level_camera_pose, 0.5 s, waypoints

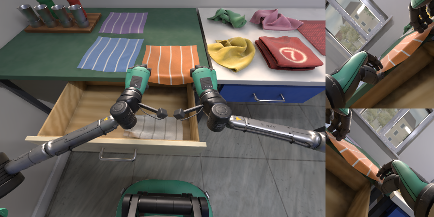R 121 370 364, 4 71 71, -15 -69 70, 12, tips 16 35 123, 21 63 124, 4 61 125, -12 59 122, -28 61 109. L -68 370 370, 2 71 70, -19 69 -69, 11, tips 16 -37 123, 21 -62 125, 4 -63 124, -12 -59 122, -28 -61 109. Base. Camera 1152, -1 85 52, 100 1 0
R530593341504571571485431570012t500500500i500500500m500500500r500500500l500500500 L483592343502571570481569431011t500500500i500500500m500500500r500500500l500500500 B500500500

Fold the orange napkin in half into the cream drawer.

R530592339504571571485431570005t500505500i500498500m500499500r500499500l500498500 L483592341502571570481569431003t500495499i500504499m500502500r500502500l501501500
